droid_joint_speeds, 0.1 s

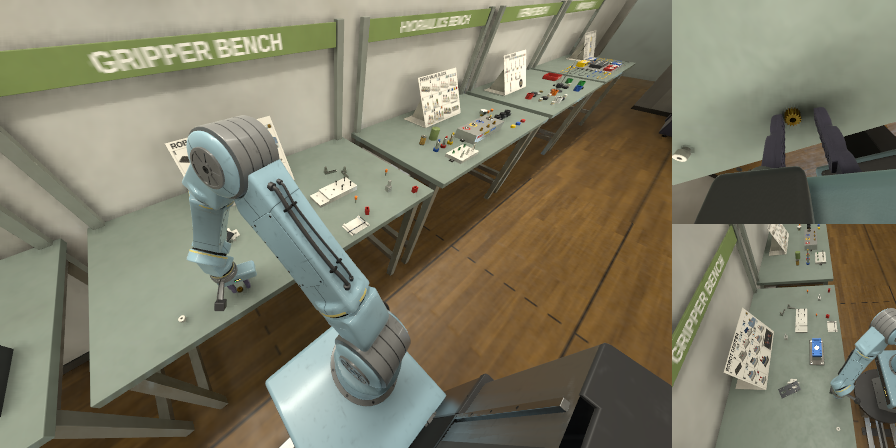R joints -12 37 16 121 -30 29 52, 454 174 19, 0 0 -100, -26 -96 0, 31. Torso joints 456. Base. Camera 2 135 663, 54 -42 -73, -62 -78 0

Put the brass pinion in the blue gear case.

[0.00, 0.03, -0.02, 0.00, -0.01, -0.04, 0.01, 0.58, 0.000, 0.000, 0.000, 0.00]
